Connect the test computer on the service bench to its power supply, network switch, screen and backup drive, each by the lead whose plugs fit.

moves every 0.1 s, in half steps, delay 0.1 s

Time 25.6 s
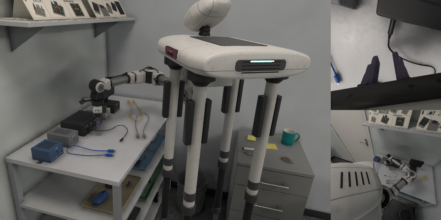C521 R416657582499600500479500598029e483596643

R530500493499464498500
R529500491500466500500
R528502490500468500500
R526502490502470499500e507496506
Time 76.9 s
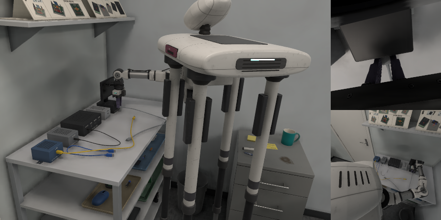C521 R428664679499600500526501597019e518603662

R500496496
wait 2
R500496496500498500508
hold
R499496498500500500516
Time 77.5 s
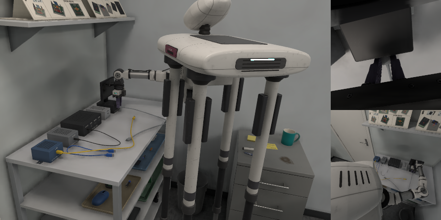C521 R428664679498600500526500597019e518603662

hold
R498500501
hold
hold
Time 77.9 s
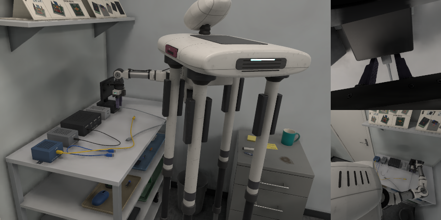C521 R428663679498600500526500597035e518603662

hold
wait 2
R504480498
R509462496500504500500
R515458495500508500500
